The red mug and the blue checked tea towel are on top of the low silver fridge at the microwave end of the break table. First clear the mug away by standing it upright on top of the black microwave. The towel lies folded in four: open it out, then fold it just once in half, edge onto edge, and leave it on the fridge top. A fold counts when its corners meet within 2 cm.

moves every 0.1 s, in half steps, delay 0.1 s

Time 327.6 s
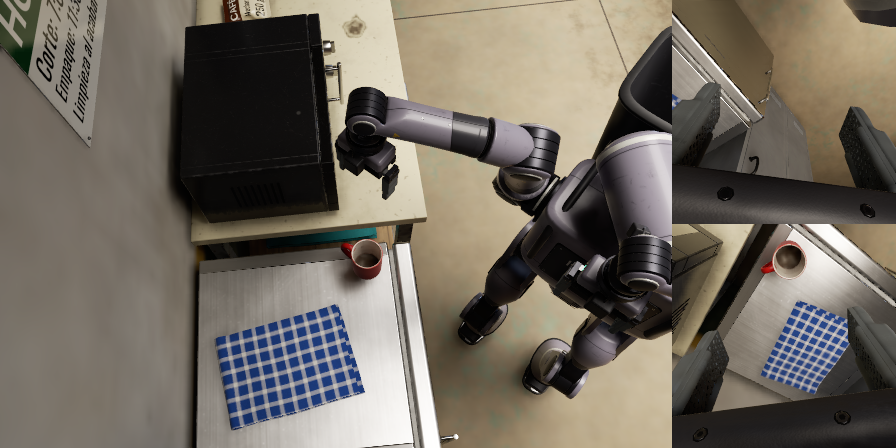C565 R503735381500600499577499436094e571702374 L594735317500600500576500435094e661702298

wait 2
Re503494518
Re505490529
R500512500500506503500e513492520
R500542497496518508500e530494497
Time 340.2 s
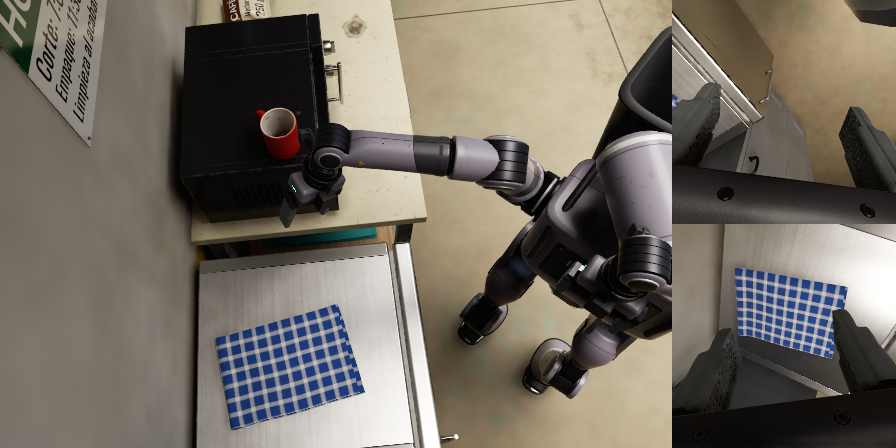C565 R471748367468594485577535554073e559706372 L594735317500600500576500435094e661702298

R510544447506426511500e504508479
R510550447504428512497e501508484
R508556445504428512500e495510486
R508562448505426514497e487512487
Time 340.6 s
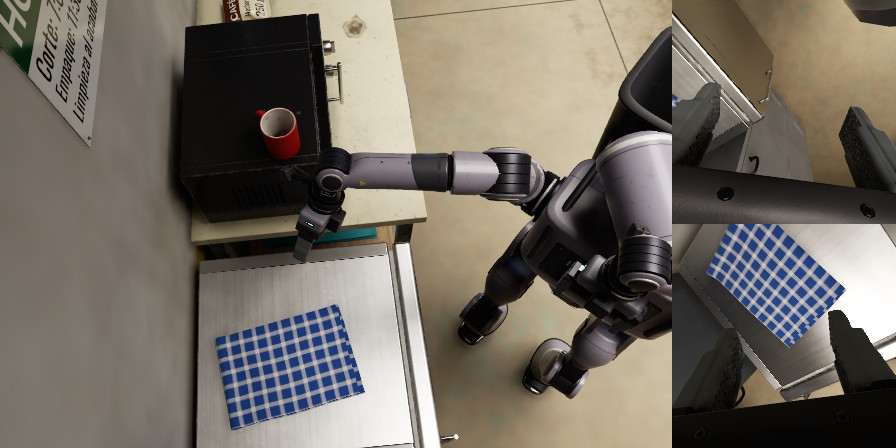C565 R473759355472592472533537587067e560708367 L594735317500600500576500435094e661702298

R509564450504426512500e482516483
R509564450504426512497e477520483
R511566449504426512500e474526480
R511566449503428513497e473530475
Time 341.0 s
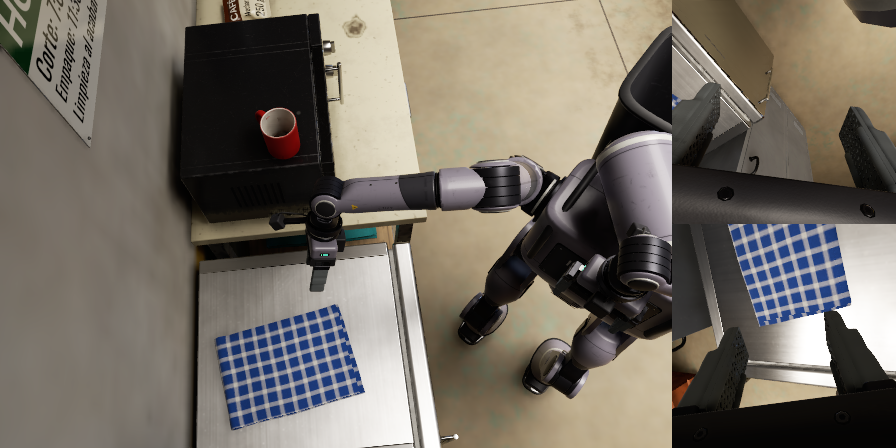C565 R475773344483591462478534591061e556712364 L594735317500600500576500435094e661702298

R510566447499428518500e477534470
R508566445493428523497e479540463
R508566445488430524500e479544460
R510566447488430524497e476550463
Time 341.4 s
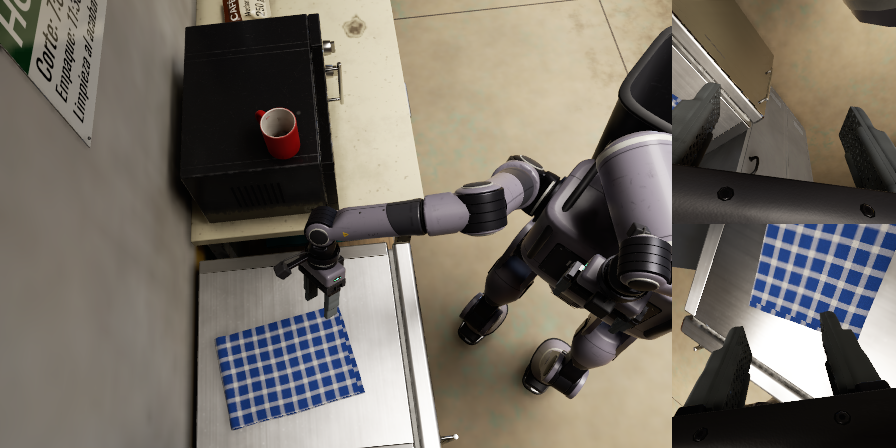C565 R477787332493588453430529565055e551719357 L594735317500600500576500435094e661702298

R511568446490430526500e476556466
R511568446490430526496e476560468
R512566447488430524500e476566468
R514568449488430524500e475566474
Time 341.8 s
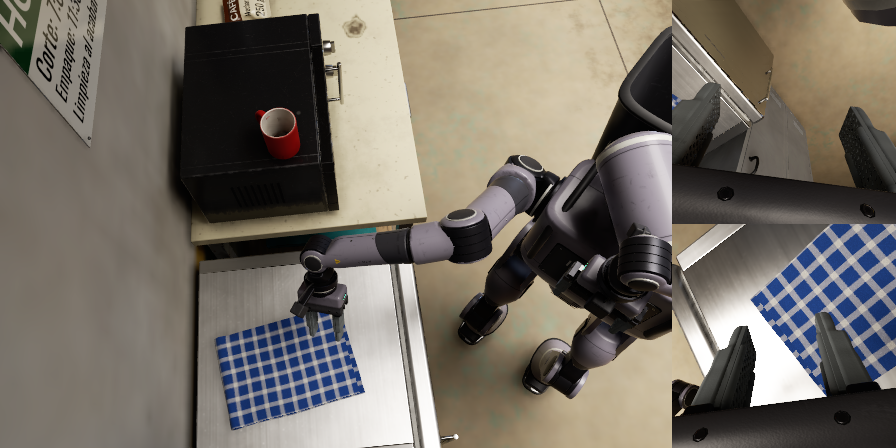C565 R479802320504583445403516517048e546731349 L594735317500600500576500435094e661702298

R515572451490436523500e480570475
R518574451492448519500e483566478
R518580448496470511500e496566475
R520586447498490504497e505570471
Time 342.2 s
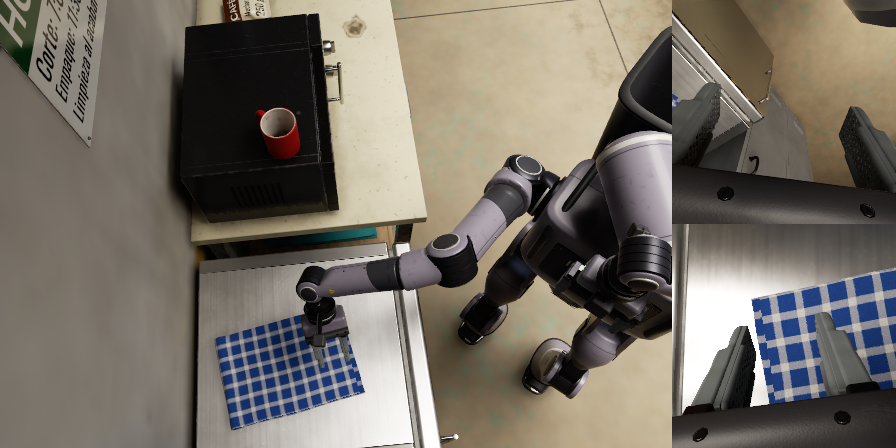C565 R482818309516581444403501474048e541747343 L594735317500600500576500435094e661702298

R521590449498500501497
R522584453499502498497
R514550472
R503516490
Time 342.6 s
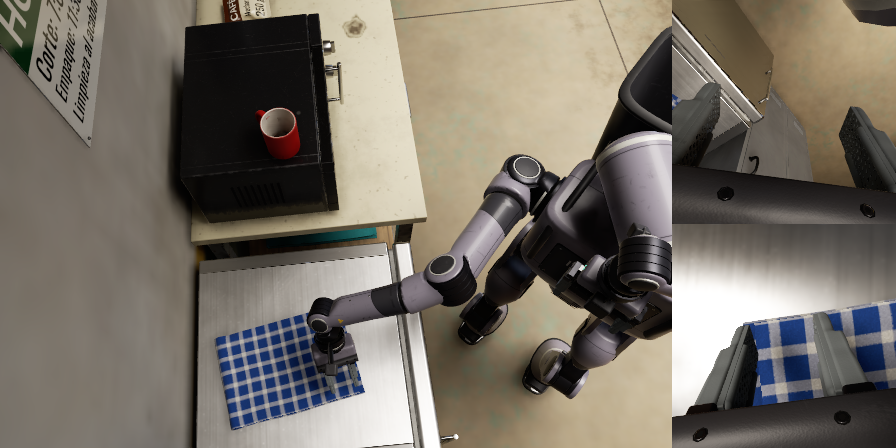C565 R487837298517581444404501472045e542761338 L594735317500600500576500435094e661702299

R500500500
hold
hold
hold
R499512498
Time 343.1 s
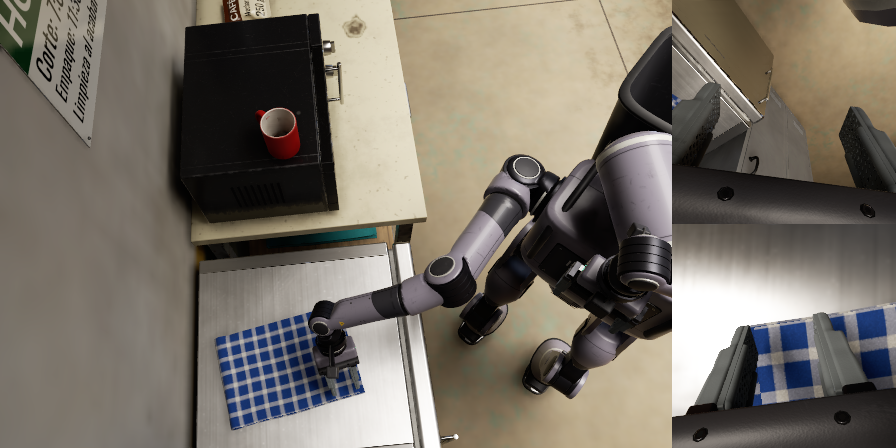C565 R487837298516581443404500473045e542762338 L594735317500600500576500435094e661702298

R498526497501502502500
R498530497e499528496
R499524498e504528495
R502522499
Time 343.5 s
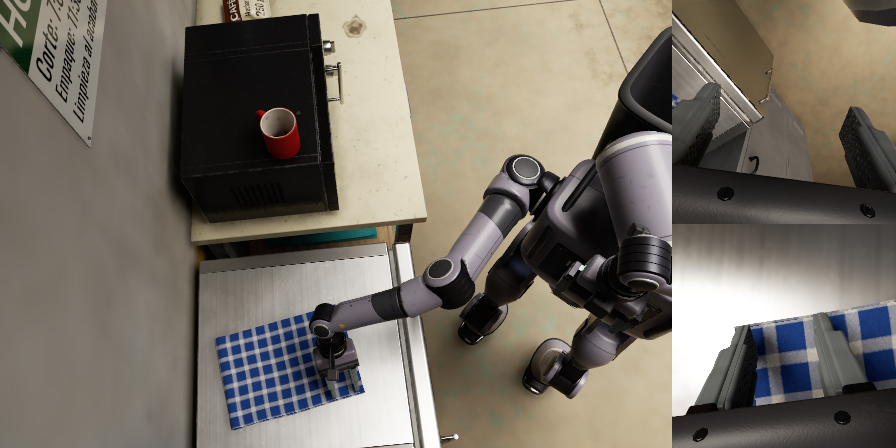C565 R486842297515581444404500474045e542765338 L594735317500600500576500435094e661702298

R502518499
R500516500
hold
hold
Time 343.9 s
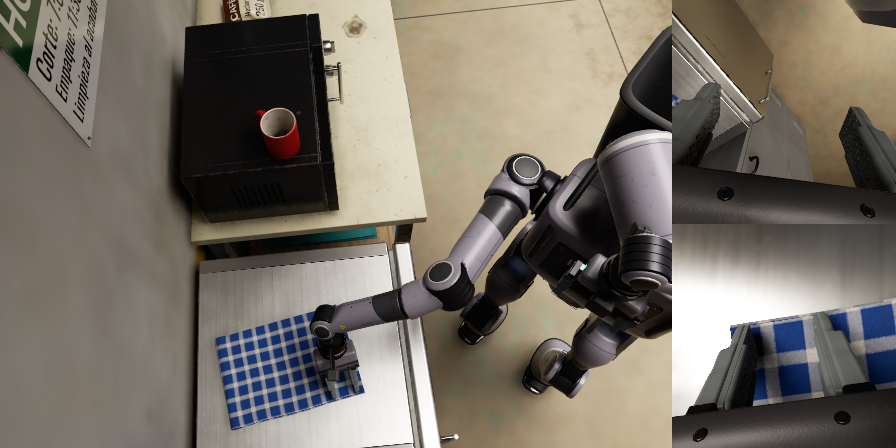C565 R486843297515581443404500474045e542768338 L594735317500600500576500435094e661702298

R500516500500502500500
Re491490507
Re487480513
R498516501e484482515
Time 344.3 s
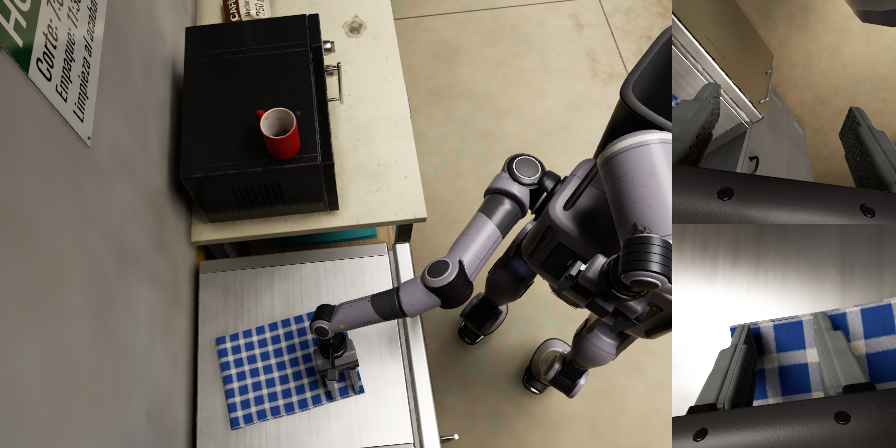C565 R486843297515580443403500474045e541767338 L594735317500600500576500435094e661702298

R500516500e485486514
R510512497e501486502
R524508494e519490485
R541508491e531484478
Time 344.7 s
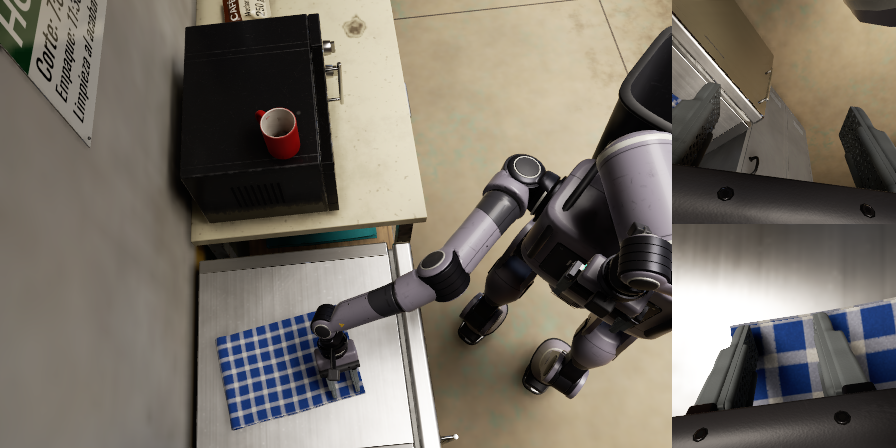C565 R488843297515580443403500474045e539762341 L594735317500600500576500435094e661702298

R553508490
R559508488
R559508488
R559508488
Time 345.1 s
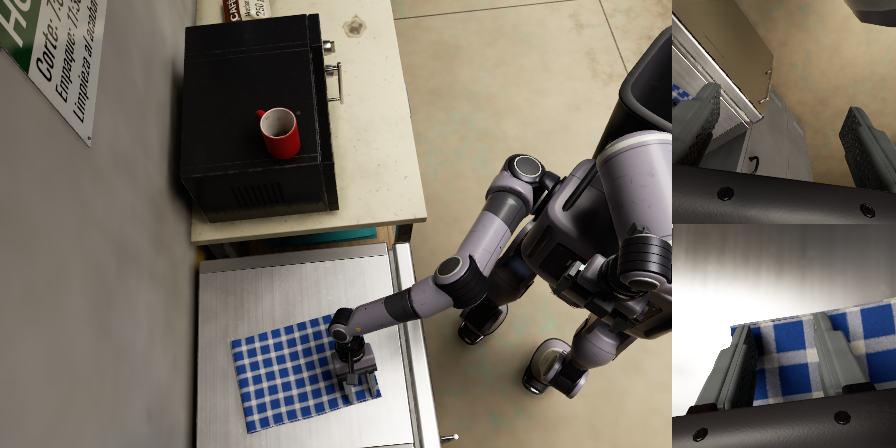C565 R498843294515581443403499474045e546757336 L594735317500600500576500435094e661702298

R559508488
R559508488
R557508489
R539508492
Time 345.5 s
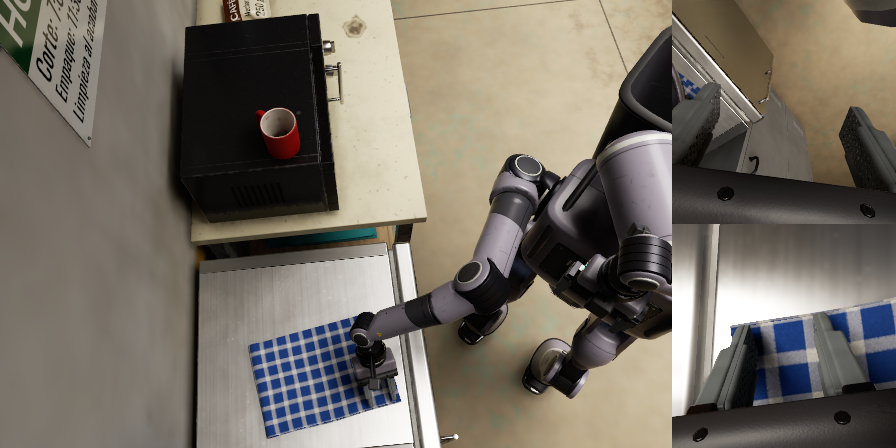C565 R510843292515581443403499474045e555753332 L594735317500600500576500435094e661702298

hold
hold
hold
R504504499
R504500499502500499490
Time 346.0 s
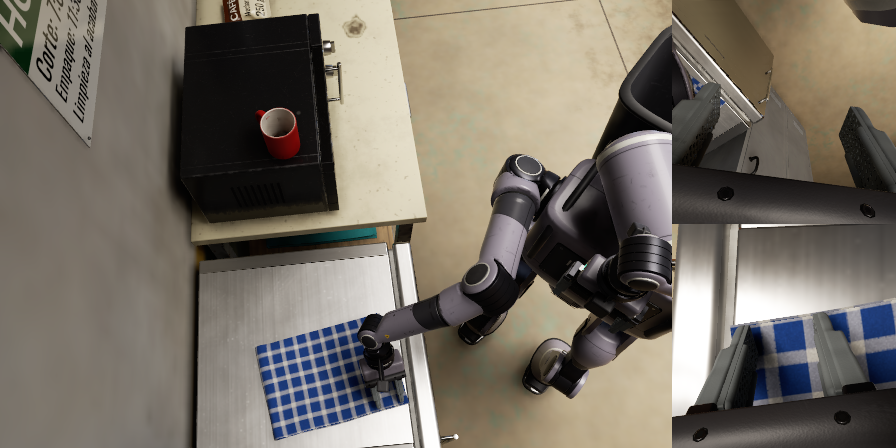C565 R513843291515581443403500474045e559752331 L594735317500600500576500435094e661702298

R504500499500500500490
R503502500500500500490
hold
hold
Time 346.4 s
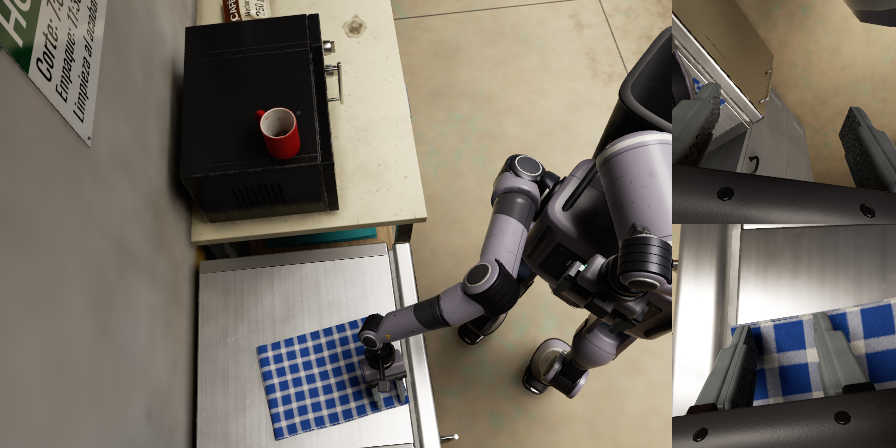C565 R514843291515581443403500474044e559752331 L594735317500600500576500435094e661702298

R500500500500500500490
R500500500500500500490
R500502500500500500490
hold
R500500500500500500490
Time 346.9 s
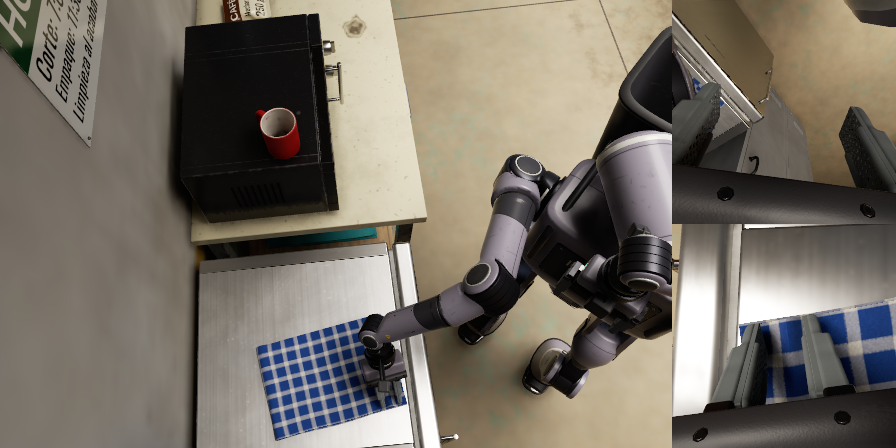C565 R514843291515581443403500474026e559752331 L594735317500600500576500435094e661702298

R500500500500500500490
R499502498500500500490
R499502498500500500492
R500500500500500500495
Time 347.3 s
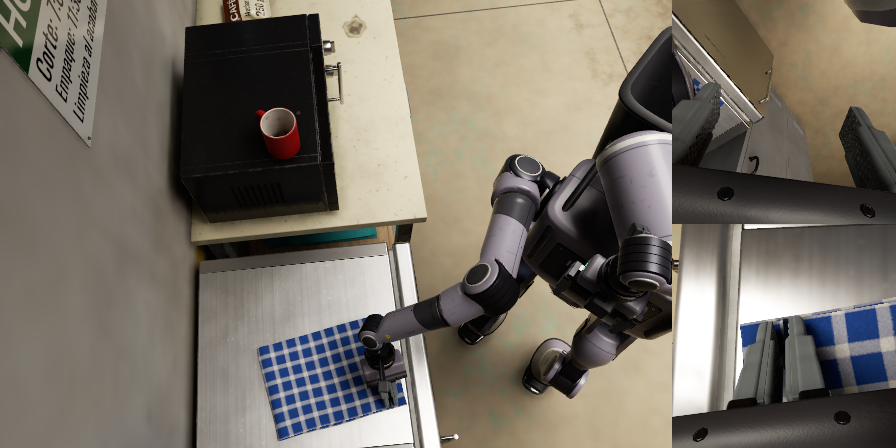C565 R514843291515581443403500474005e559752331 L594735317500600500576500435094e661702298

hold
hold
R500502500
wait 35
R487474513 L474518470500504500482
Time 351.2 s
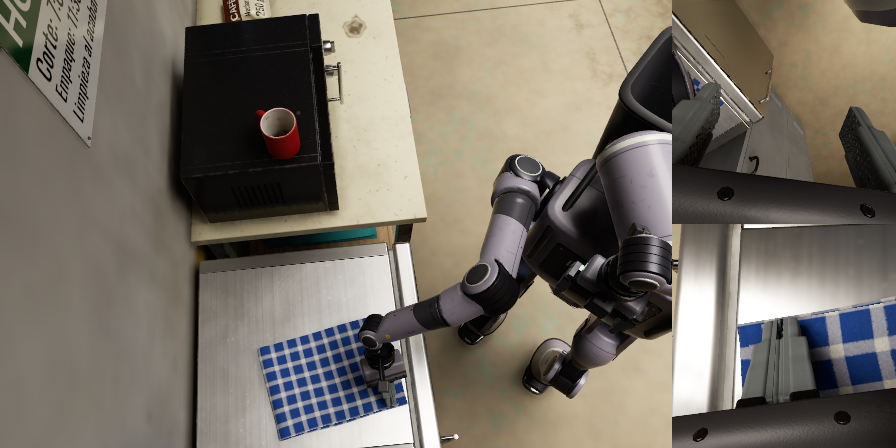C565 R514843291515581443403500474003e559752331 L594735317500600500576500435094e661702298

R475448527 L448536439500506500464
R466440531 L438548429500508500500e454528473
R470448530 L444546437498508501500
R482466522 L466528463e468526472
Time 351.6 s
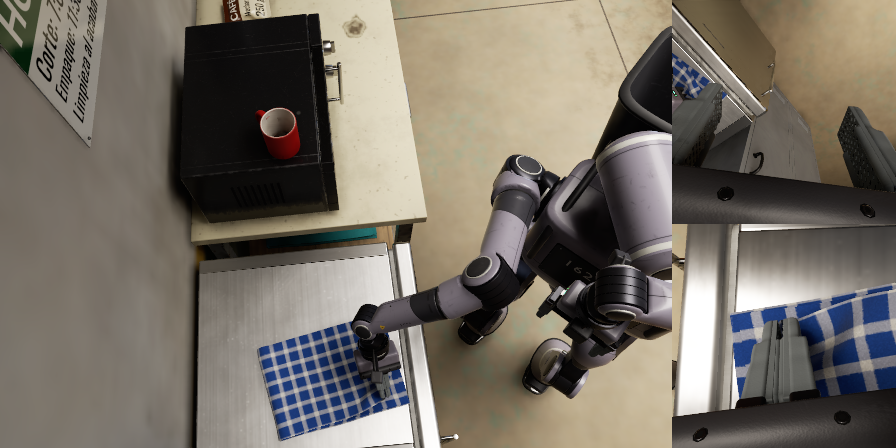C565 R509835296515581443403500474003e558747333 L585741306501600501574500432076e654706294

R495488506 L489508489e480524465
R500498500 Le486524465
L500500500e486526468
Le482528471
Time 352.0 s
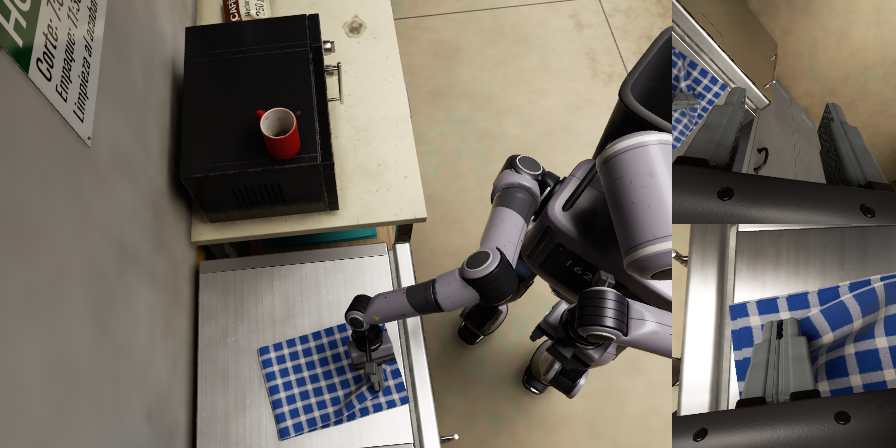C565 R507830298515581443403500474003e557745334 L581745302500600500572500431058e648712287

Le481528472
R498498501 L499502498500500500488e479530473
R485484514500502500500 L483522485498504504500e475536471
R469466532500506500500 L461548469496510508500
